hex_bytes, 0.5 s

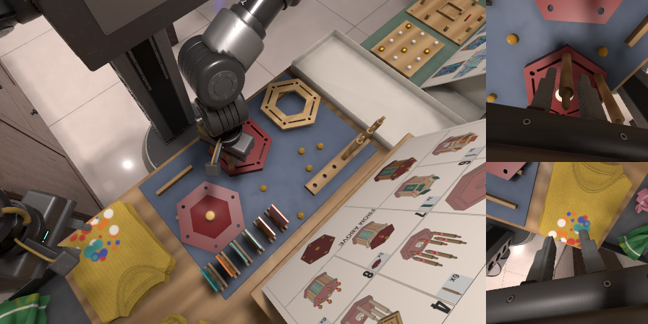R -295 463 38, 0 100 0, -23 0 -97, 31. L -40 584 242, 0 100 0, -88 0 47, 29. Base. Camera 703, -1 93 36, 100 1 0

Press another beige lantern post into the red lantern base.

800800800800800800B767F17CA4938048057C7BD3800800800
